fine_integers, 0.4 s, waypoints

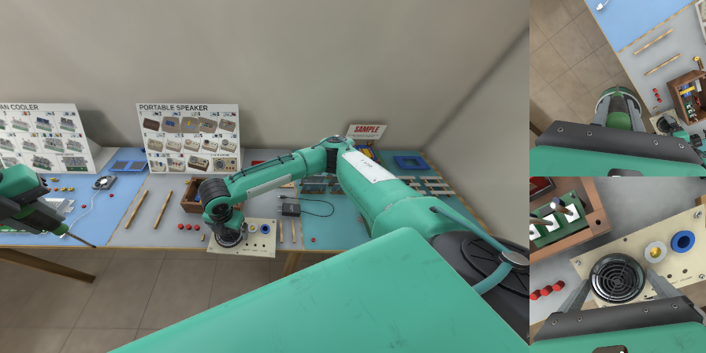R 404 -1 42, -1 -2 -100, -59 -81 2, 106. L 446 344 272, 3 2 -100, 45 -89 -1, 29. Base. Head -20 49. Camera 128 -25 612, 62 -23 -75, -34 -94 0
40423,-51,4199,29694,-9676,-54,10583,44628,34413,27162,-30396,-7262,-481,2876,0,0,0,-3506,8493

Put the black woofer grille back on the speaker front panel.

40430,-46,4108,29693,-9674,-59,10283,44625,34414,27185,-30393,-7264,-481,0,5,4,2,-3522,8493
